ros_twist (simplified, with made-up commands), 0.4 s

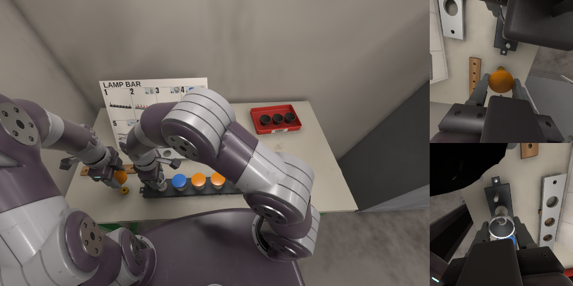R 315 137 112, 0 0 -100, 99 -13 0, 52. L 334 266 135, -1 0 -100, -99 14 1, 52. Base. Camera 11 -11 739, 55 -11 -83, -19 -98 0

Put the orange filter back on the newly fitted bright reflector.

right_twist: {linear: {x: 0.002, y: 0.002, z: -0.073}, angular: {x: 0.00, y: 0.00, z: 0.00}}
right_gripper: {position: 0.043}
left_twist: {linear: {x: 0.000, y: 0.000, z: 0.000}, angular: {x: 0.00, y: 0.00, z: 0.00}}
left_gripper: {position: 0.042}
cmd_vel: {linear: {x: 0.000, y: 0.000}, angular: {z: 0.000}}
